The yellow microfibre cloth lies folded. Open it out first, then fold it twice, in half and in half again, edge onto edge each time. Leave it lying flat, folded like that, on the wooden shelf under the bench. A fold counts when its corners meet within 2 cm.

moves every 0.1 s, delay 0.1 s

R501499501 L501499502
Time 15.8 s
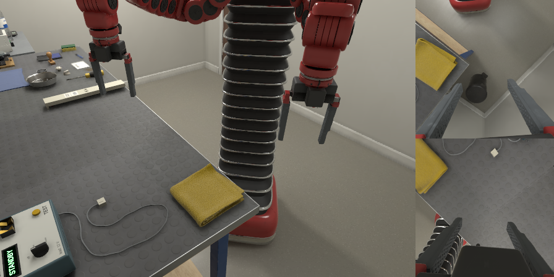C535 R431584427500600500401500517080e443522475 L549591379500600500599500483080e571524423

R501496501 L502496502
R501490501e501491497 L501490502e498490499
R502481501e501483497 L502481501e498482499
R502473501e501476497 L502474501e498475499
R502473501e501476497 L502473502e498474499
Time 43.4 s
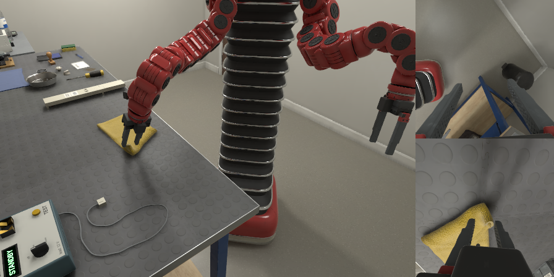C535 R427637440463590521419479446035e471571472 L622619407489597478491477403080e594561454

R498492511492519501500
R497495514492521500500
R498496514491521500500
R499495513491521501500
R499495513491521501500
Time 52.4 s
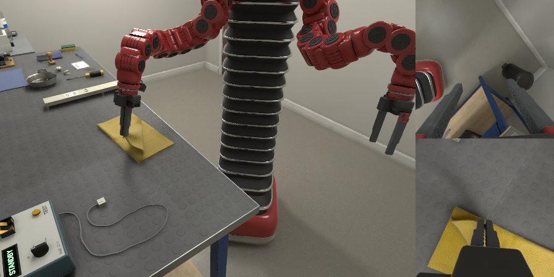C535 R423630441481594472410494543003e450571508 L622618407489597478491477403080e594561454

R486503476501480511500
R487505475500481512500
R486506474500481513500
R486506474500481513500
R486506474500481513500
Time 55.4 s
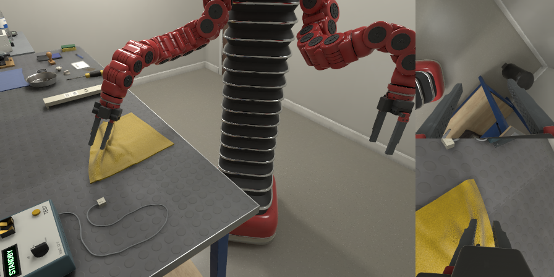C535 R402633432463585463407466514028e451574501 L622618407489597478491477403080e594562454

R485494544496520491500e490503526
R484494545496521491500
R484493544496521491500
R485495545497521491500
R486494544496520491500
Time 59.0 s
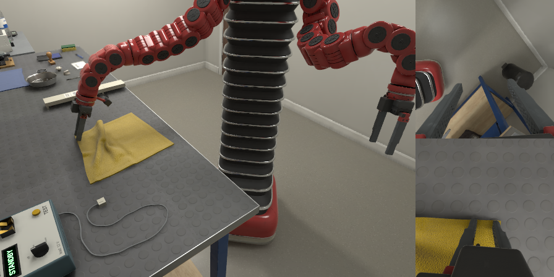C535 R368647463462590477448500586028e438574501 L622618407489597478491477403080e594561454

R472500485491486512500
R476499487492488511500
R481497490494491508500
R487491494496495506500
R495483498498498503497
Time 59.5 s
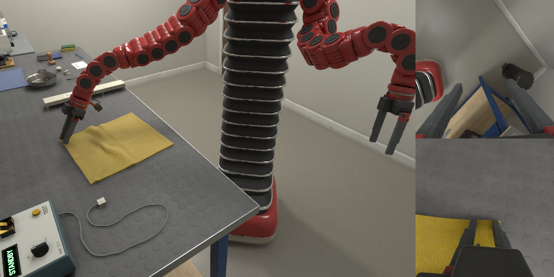C535 R358646457455580461434500575028e433577503 L622618407489597478491477403080e594561454

R504475496
R512472490
R524476477500500500500
R536483465
R544489457
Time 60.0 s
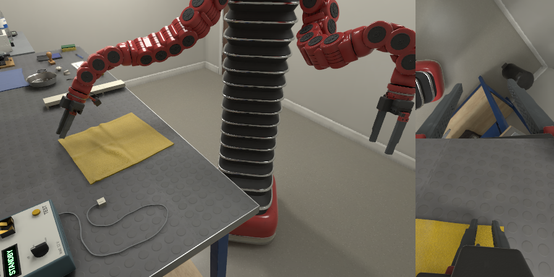C535 R362637452454579460434499575025e436577505 L622618407490597478491477403080e594561454

R546489453500500499500
R548490453
R548490454
R548488453500500500500
R548490453
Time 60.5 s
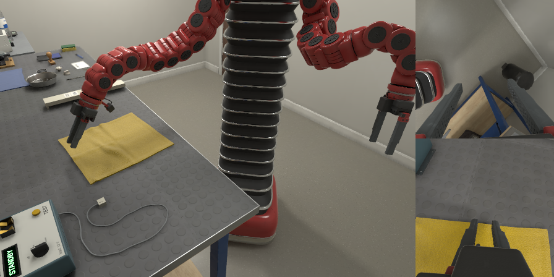C535 R382633432455580460434500575025e446579496 L622618407490597478491477403080e594561454

R548490453501501499500
R546490454
R540490461
R532493470
R519494482
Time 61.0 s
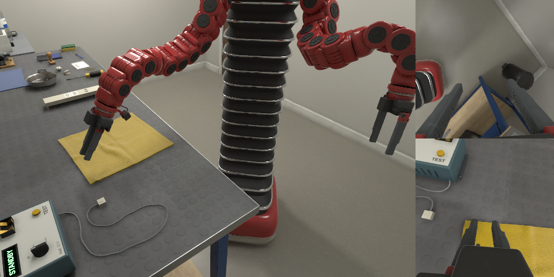C535 R401630412455581461434499575025e457578482 L622619407490597478491477403080e594561454

R509497492
hold
hold
hold
hold
hold
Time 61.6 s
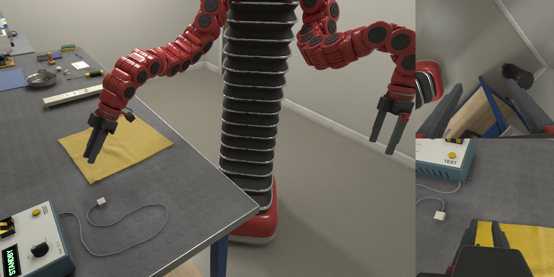C535 R404629408455581461434500575025e461577478 L622618407489597478491477403080e594561454

R499498501
hold
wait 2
R500509500
R499519497
R498532495
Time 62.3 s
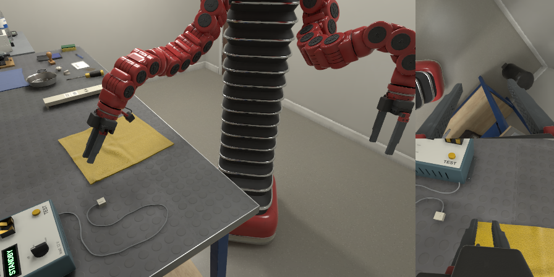C535 R404629408455580461434500575025e460577478 L622618407489597478491477403080e594561454

R497539494
R498535495500499500500
R500527498
R501518501
R501513503500500500492
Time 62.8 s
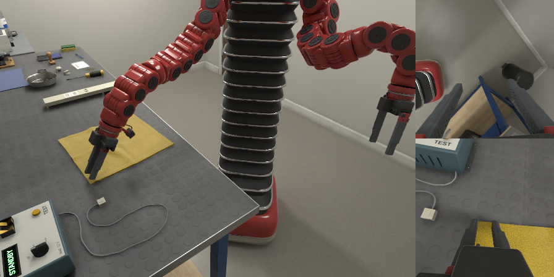C535 R403644405456581461434500575025e462579473 L622619407489597478491477403080e594561454

R500507503
R499502502499500500492
R499502503500500500493
R498502503500500500495
R498502503500500500496
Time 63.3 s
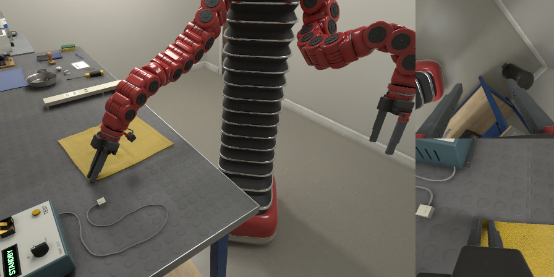C535 R403647406455580460434500575010e462580472 L622618407489597478491477403080e594561454

R498502504500500499497
R498502504
R498502504
R499499505501501500500
R501494506501501500497
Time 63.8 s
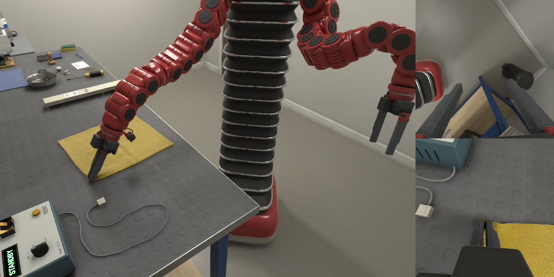C535 R402647406456580460433501575004e462581473 L622619407489597478491477403080e594561454

R506486508
R510477508
R512474507
R511479506
R507487504
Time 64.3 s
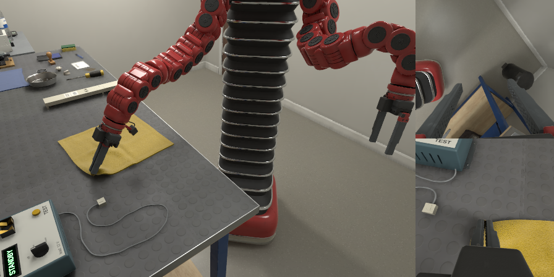C535 R405641409455580461434500575003e462582478 L622618407489597478491477403080e594561454

hold
hold
hold
R500498501
R503497504
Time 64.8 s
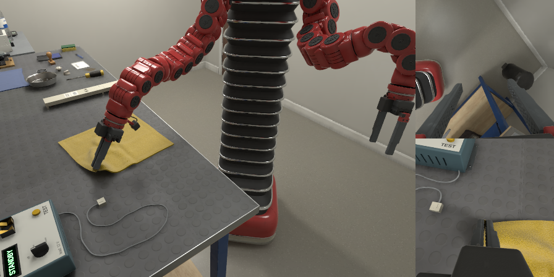C535 R407638410456581461434500575003e463582480 L622618407489597478491477403080e594561454

R509494508499500501500
R519490517498500502500
R529485525497500503500
R537483533497500504500
R541482536497500504500
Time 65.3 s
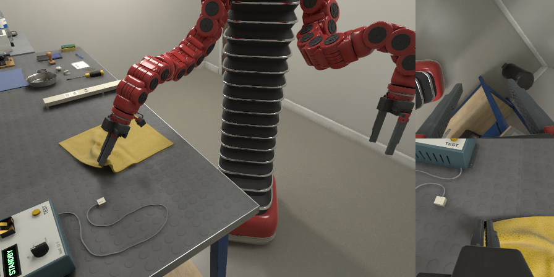C535 R412635414454579459434500575003e465585487 L622619407489597478491477403080e594561454

R542485537497500504500
R541490536496500504500
R541499535496500505500
R541508535496500505500
R540515535496500505500
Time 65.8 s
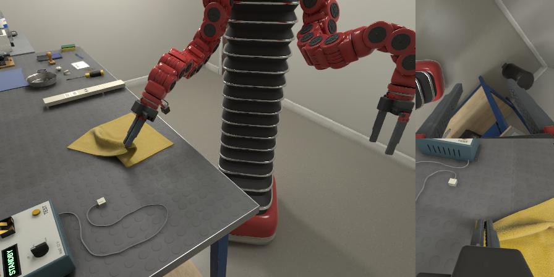C535 R430629429449573455434500575003e475592507 L622618407489597478491477403080e594561454

R539518535496499505500
R536518531495498504500
R532520528496497503500
R527521525498496502500
R524519521498495502500e510507530
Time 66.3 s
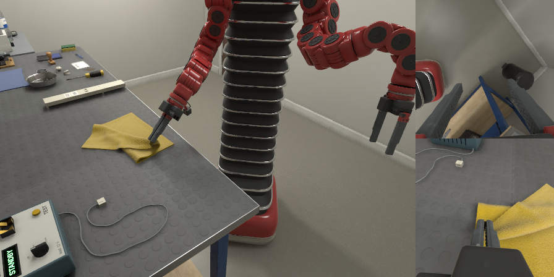C535 R447637443445566450433500574003e488599527 L622618407489597478491477403080e594561454

R518515517499496502510
R512510512
R506505506500499500521
hold
R501500501
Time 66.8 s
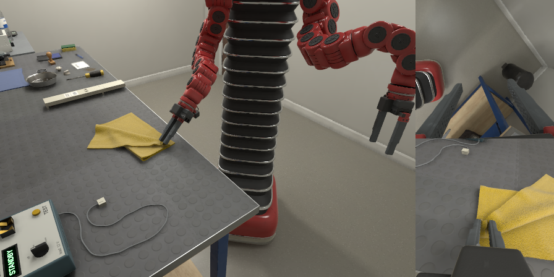C535 R454643449446564446429499571021e491601536 L622618407489597478491477403080e594561454

hold
hold
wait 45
R501496501499500500504
R504489503
R504482504500499500500
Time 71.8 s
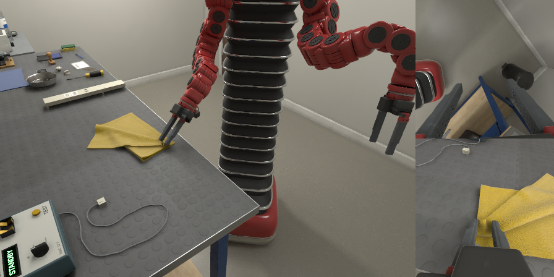C535 R455643450446564446429500571024e492601536 L622618407489597478491477403080e594561454

R502476504501498500500
R491477502503495499500
R475483500506491498500
R461488497508487496500
R449491496510484496500
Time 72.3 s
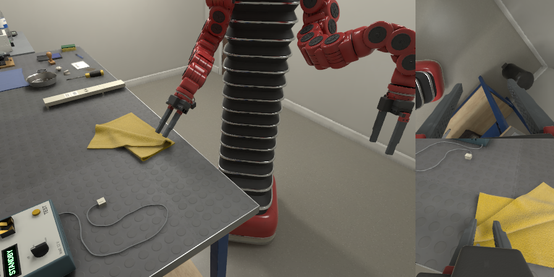C535 R449634450453569445423498564028e485595536 L622618407489597478491477403080e594561454

R444493497511483495500
R441492497512482495500
R441492497512482495500
R441491496511482495500
R441491497511482495500
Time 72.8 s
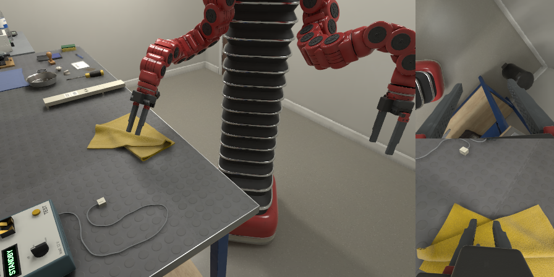C535 R426632448470580448410495543028e464585532 L622618407489597478491477403080e594561454

R442491496511482495500
R444491496511482495500
R448492496511483495500
R452493496511484496500e464473442
R463495496509486497500 Le502503499
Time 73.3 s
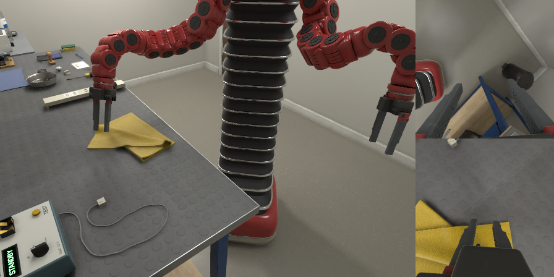C535 R400628447491589456401498517028e442574517 L622618407490597478491477403080e594561454

R473497497508489498500
R487499499
hold
R501500500502499501500
hold
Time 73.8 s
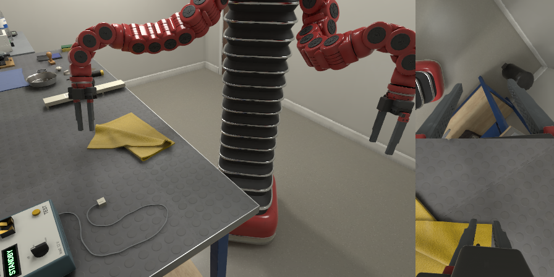C535 R390627446498592462400500505028e432564500 L622618407490597478491477403080e594562454

hold
hold
hold
R502499501
R502504502
R502514503500499500500
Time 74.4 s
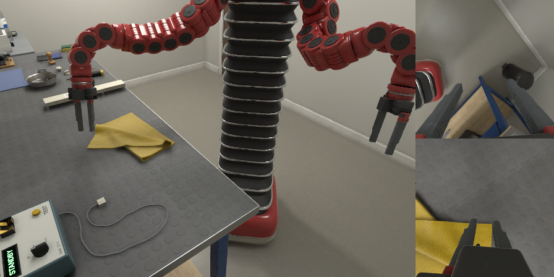C535 R390628446498593463400500504028e433564500 L622618407490597478491477403080e594562454

R502527505500497500500
R503538507499496499500
R504541507500496499500
R502535506500497500500
R503526503
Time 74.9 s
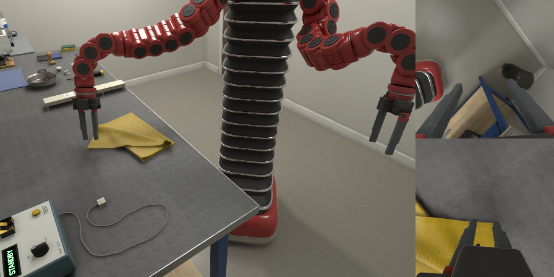C535 R390640448500593462400501501028e433568499 L622618407489597478491477403080e594562454

R501517502
R501510501500500501495
R503504500
R504502500500500501492
R506502500500500500492
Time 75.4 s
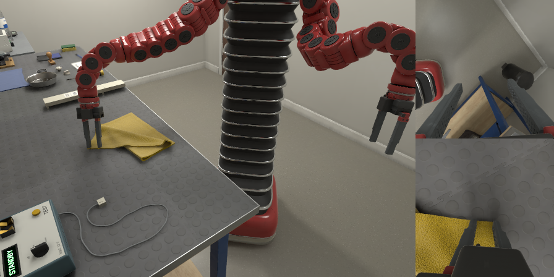C535 R391647449501593463400500499024e433571497 L622618407489597478491477403080e594562454

R506502500
R507503501500500499494
R507502501
R506502501500500499497
R506502501
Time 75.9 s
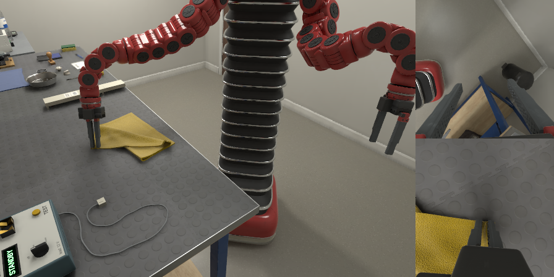C535 R392647449500593462400500499010e434572499 L622618407489597478491477403080e594562454

R504503501500500500497
R504500502
R503495504
R502487508
R500477513500500499500
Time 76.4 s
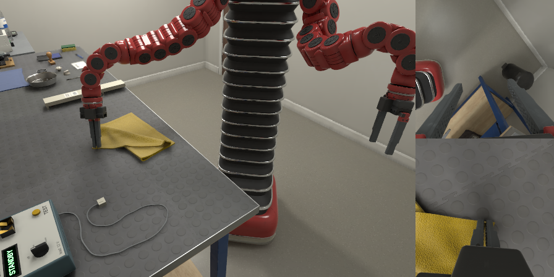C535 R394647449500593462400499499003e435574500 L622618407490597478491477403080e594562454

R499472515
R500474513
R500482509
R500489505
hold
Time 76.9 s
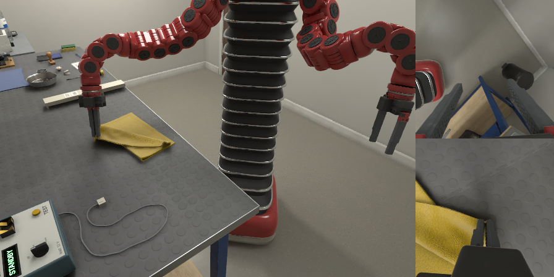C535 R393638454500593462400500499003e435572507 L622618407490597478491477403080e594562454

hold
hold
R503497505499503500500
R506495511497507501500
R512493519494512501500
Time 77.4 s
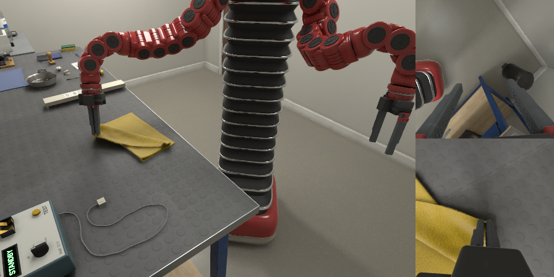C535 R394637455500593462400500501003e434572508 L622618407490597478491477403080e594562454

R518491525492515502500
R522490529491518501500
R524491531490519501500
R523491531490519501500
R522492530489519501500
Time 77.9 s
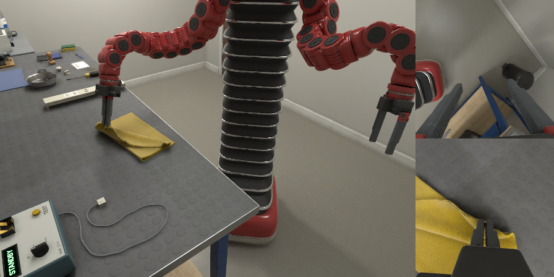C535 R401633466486588454403498525003e444579530 L622618407490597478491477403080e594562454

R519496533489519502500
R515501536488519504500
R512508540487518505500
R509511541487517507500
R507513541487516507500
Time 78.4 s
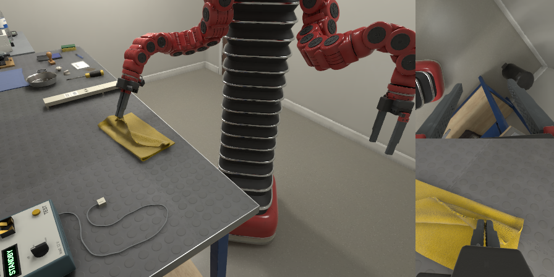C535 R408633480468578447414499551003e461584552 L622618407490597478491477403080e594562454

R506515540489515507500
R505517539491513506500
R503517536493510506510
R501516531495508504505
R499512524497506503515
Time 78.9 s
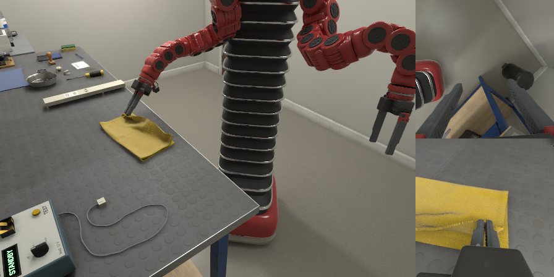C535 R411640497451567444425500566003e481589566 L622618407489597478491477403080e594562454

R499508516498503502500
R497503510499501501510
R498500507
R499495506e503501500
R502486507e509500500
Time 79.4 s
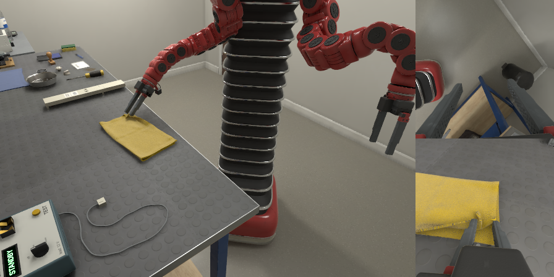C535 R410643503447565445428500569027e485589570 L622618407489597478491477403080e594562454

R504478507e510496501
R505475505503500498500e505493498
R504477500506500494505
R501483496510501490500
R498486491513501487500
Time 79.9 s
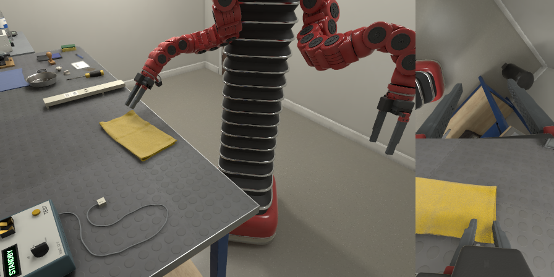C535 R412635504450569448428500569027e488587570 L622618407489597478491477403080e594562454

R495488489515502485500
R495488488516502484505
R495488489516502484500
R497488489516502484503e443480463
R497487488516502484500e443474462
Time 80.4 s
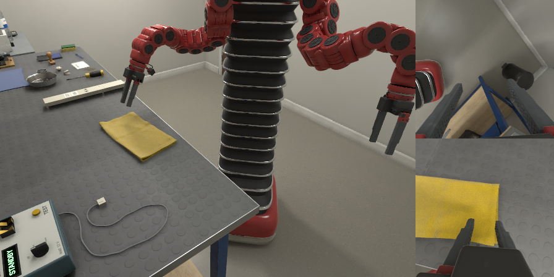C535 R410630499465587466430500571040e469583559 L622618407489597478491477403080e594562454

R497486488516502484500e445469461
R498488489513501487500e456473465
R499490492510501490500e469479472
R500493496e483488483
R501496499
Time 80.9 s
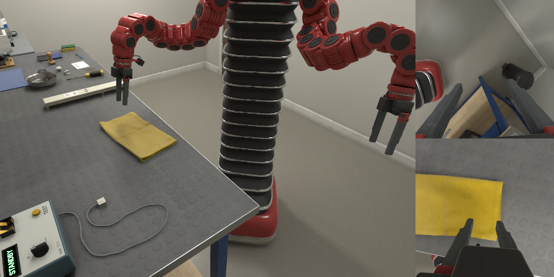C535 R409625494484598485432500573040e447571543 L622618407490597478491477403080e594562454

hold
hold
hold
R499508503502500497500e496498496
R496519505505500495500e493497491
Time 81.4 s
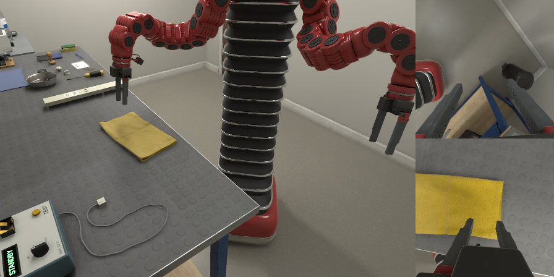C535 R409625494485598486432500573040e447571543 L622618407490597478491477403080e594562454

R492532509508500491500e488501481
R489539510510500490500e487506471
R490539509509500491500
R493534507507500494500
R497526505504500497500 L501499501
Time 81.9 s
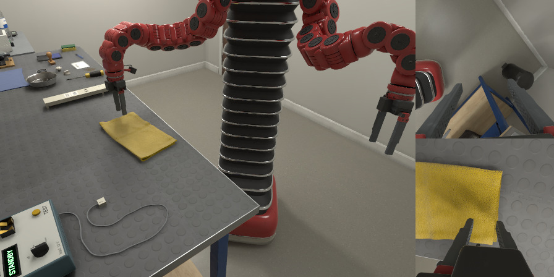C535 R405640498498600497432501573040e442572535 L622618407490597478491477403080e594562454

R500519503502500499494
R502513502
R502507500501500501492
R502503499
R502501499500500500500
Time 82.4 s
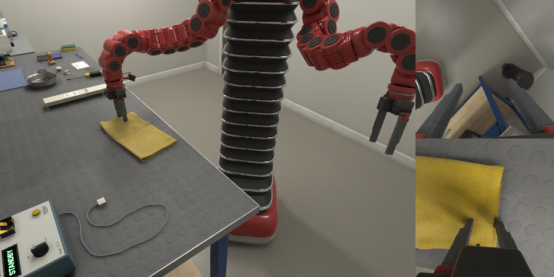C535 R405647499500600500432500573040e442575530 L622618407490597478491477403080e594562454

R503500498
R501500500500500500492
R502500499
R501500500500500500492
hold
